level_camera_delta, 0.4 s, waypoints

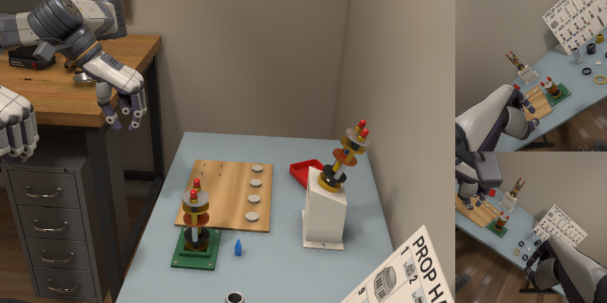R -307 364 613, 0 100 0, 99 0 -11, 0, tips 16 39 121, 17 53 122, 6 44 73, -10 40 64, -22 39 58. L -191 417 825, 2 100 0, -99 2 11, 3, tips 15 -34 123, 16 -60 125, 6 -44 74, -10 -40 66, -22 -39 59. Base. Camera 1475, 0 50 87, 100 -1 0

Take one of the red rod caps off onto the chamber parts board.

R500500500500500500511t498489503i497512503m500500502r500499501l500499501 L500506497500500500507t499505501i499495501m500500501r500500501l500500500
